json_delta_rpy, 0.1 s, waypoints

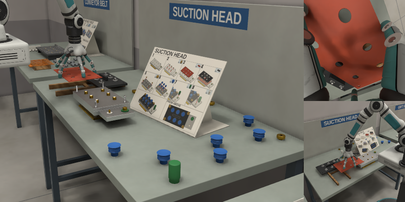R 471 292 122, 0 8 -100, 7 99 8, 158, tips 0 -118 127, 86 -26 146, 69 95 130, -69 94 130, -86 -26 146. Base. Camera -127 -1330 526, 51 80 -31, 84 -54 0

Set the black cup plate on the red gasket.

{"arm": {"position": {"x": 1.1, "y": -72.9, "z": 5.6}, "rotation": {"roll": -0.9, "pitch": -0.2, "yaw": 0.6}, "grip": 0.99, "thumb": {"thumb_x": 0.0, "thumb_y": -0.2, "thumb_z": -0.1}, "index": {"index_x": -13.9, "index_y": 2.1, "index_z": 4.3}, "middle": {"middle_x": 0.0, "middle_y": 0.1, "middle_z": -0.1}, "ring": {"ring_x": -0.1, "ring_y": 0.3, "ring_z": -0.2}, "little": {"little_x": 13.8, "little_y": 2.0, "little_z": 4.4}}, "base": {"forward": -0.7, "left": 0.8, "turn_left": 0.0}}
